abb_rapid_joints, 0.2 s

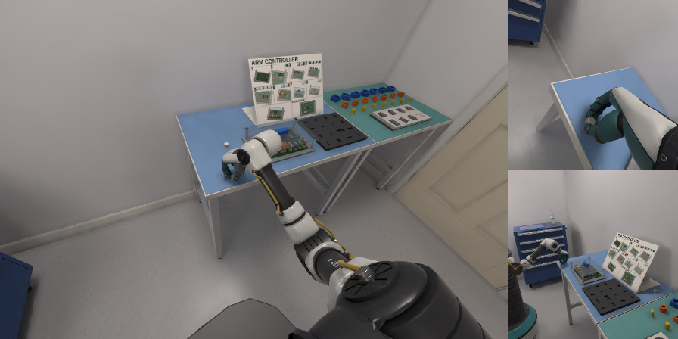R joints 25 25 107 37 -85 -12, 541 -306 18, 0 0 -100, 92 38 0, 10, tips 16 34 124, 23 57 125, 7 60 126, -10 41 58, -21 40 53. Torso joints 221. Base. Head -36 40. Camera 134 -54 574, 51 -45 -73, -58 -81 9
MoveAbsJ [25.3,25.5,107.0,37.2,-85.4,-11.9], vmax, fine, tool0;
g_MoveTo 9.9;
Set_thumb [15.8,33.7,124.2];
Set_index [23.4,57.0,124.8];
Set_middle [6.9,60.2,125.5];
Set_ring [-9.8,40.7,58.2];
Set_little [-21.1,40.4,52.5];
Set_torso [220.7];
Set_base [0.0,0.0,0.0];
Set_head [-35.9,39.9];

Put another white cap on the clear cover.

MoveAbsJ [25.4,25.7,107.5,37.4,-85.9,-11.5], vmax, fine, tool0;
g_MoveTo 0.0;
Set_thumb [16.9,54.8,116.1];
Set_index [21.6,48.1,121.8];
Set_middle [5.8,47.2,119.5];
Set_ring [-9.8,41.1,56.6];
Set_little [-20.7,41.4,51.1];
